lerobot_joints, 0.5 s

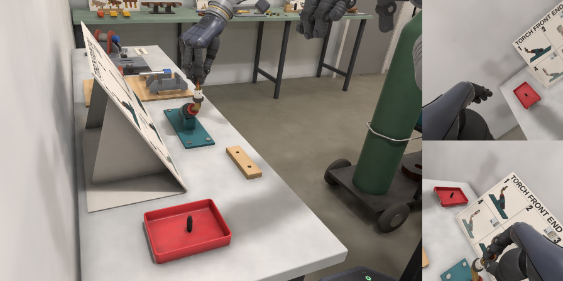R joints 65 87 -91 77 103 -48 -24, 586 -332 174, 8 4 -100, 86 50 9, 0, tips 15 39 124, 24 50 125, 7 56 125, -10 42 56, -22 42 51. L joints -44 74 23 89 -45 -115 -6, 520 32 360, 0 0 -100, -100 0 0, 96, tips 15 12 123, 21 -106 124, 4 -106 125, -13 -107 122, -28 -104 102. Torso joints 656. Base. Camera 812 355 421, -31 -81 -50, -94 33 5
{"right_j1.pos": 65.2, "right_j2.pos": 87.4, "right_j3.pos": -91.5, "right_j4.pos": 77.4, "right_j5.pos": 103.1, "right_j6.pos": -48.3, "right_j7.pos": -24.1, "right_grip.pos": 0, "right_thumb_x.pos": 14.7, "right_thumb_y.pos": 39.2, "right_thumb_z.pos": 123.8, "right_index_x.pos": 24.0, "right_index_y.pos": 50.2, "right_index_z.pos": 125.3, "right_middle_x.pos": 6.5, "right_middle_y.pos": 56.5, "right_middle_z.pos": 125.4, "right_ring_x.pos": -10.3, "right_ring_y.pos": 41.7, "right_ring_z.pos": 56.5, "right_little_x.pos": -21.7, "right_little_y.pos": 41.5, "right_little_z.pos": 51.2, "left_j1.pos": -44.0, "left_j2.pos": 74.4, "left_j3.pos": 22.6, "left_j4.pos": 88.9, "left_j5.pos": -44.9, "left_j6.pos": -115.4, "left_j7.pos": -5.9, "left_grip.pos": 100, "left_thumb_x.pos": 15.0, "left_thumb_y.pos": 12.0, "left_thumb_z.pos": 123.1, "left_index_x.pos": 21.1, "left_index_y.pos": -105.7, "left_index_z.pos": 124.2, "left_middle_x.pos": 4.0, "left_middle_y.pos": -106.2, "left_middle_z.pos": 125.3, "left_ring_x.pos": -12.5, "left_ring_y.pos": -106.9, "left_ring_z.pos": 121.5, "left_little_x.pos": -28.1, "left_little_y.pos": -104.4, "left_little_z.pos": 102.2, "t1.pos": 655.6, "forward.pos": 0.0, "left.pos": 0.0, "turn_left.pos": 0.0}

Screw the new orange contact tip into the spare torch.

{"right_j1.pos": 64.9, "right_j2.pos": 96.4, "right_j3.pos": -101.4, "right_j4.pos": 86.9, "right_j5.pos": 84.3, "right_j6.pos": -38.5, "right_j7.pos": 18.6, "right_grip.pos": 0, "right_thumb_x.pos": 15.5, "right_thumb_y.pos": 46.8, "right_thumb_z.pos": 121.3, "right_index_x.pos": 23.5, "right_index_y.pos": 48.5, "right_index_z.pos": 124.7, "right_middle_x.pos": 6.1, "right_middle_y.pos": 52.0, "right_middle_z.pos": 123.2, "right_ring_x.pos": -10.5, "right_ring_y.pos": 41.9, "right_ring_z.pos": 56.3, "right_little_x.pos": -20.9, "right_little_y.pos": 40.7, "right_little_z.pos": 51.6, "left_j1.pos": -44.0, "left_j2.pos": 74.5, "left_j3.pos": 22.6, "left_j4.pos": 88.7, "left_j5.pos": -44.9, "left_j6.pos": -115.4, "left_j7.pos": -5.7, "left_grip.pos": 100, "left_thumb_x.pos": 15.0, "left_thumb_y.pos": 12.0, "left_thumb_z.pos": 123.1, "left_index_x.pos": 21.1, "left_index_y.pos": -105.7, "left_index_z.pos": 124.2, "left_middle_x.pos": 4.0, "left_middle_y.pos": -106.2, "left_middle_z.pos": 125.3, "left_ring_x.pos": -12.5, "left_ring_y.pos": -106.9, "left_ring_z.pos": 121.5, "left_little_x.pos": -28.1, "left_little_y.pos": -104.4, "left_little_z.pos": 102.2, "t1.pos": 654.7, "forward.pos": 0.0, "left.pos": 0.0, "turn_left.pos": 0.0}
